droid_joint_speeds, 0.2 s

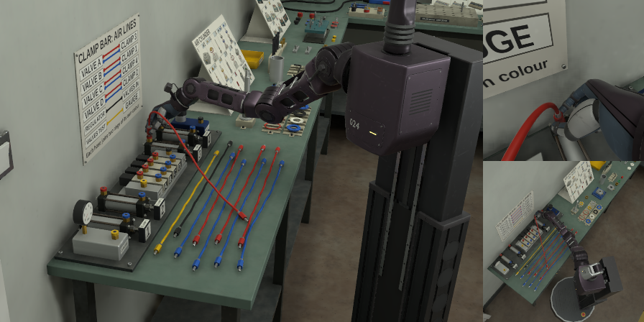R joints -2 48 52 56 42 -52 45, 327 -714 92, 65 13 -75, -1 -98 -19, 7, tips 12 25 104, 14 54 105, 6 37 53, -8 34 48, -17 32 45. Torso joints 770. Base. Camera 1131 990 924, -50 -74 -45, -84 55 3

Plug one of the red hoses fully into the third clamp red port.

[-0.08, 0.01, -0.09, 0.17, -0.15, 0.04, -0.05, 0.90, 0.000, 0.000, 0.000, -0.005, -0.002, 0.001, 0.000, 0.000, 0.025, 0.001, -0.001, 0.017, -0.002, 0.000, 0.013, 0.000, 0.000, 0.000, 0.00]
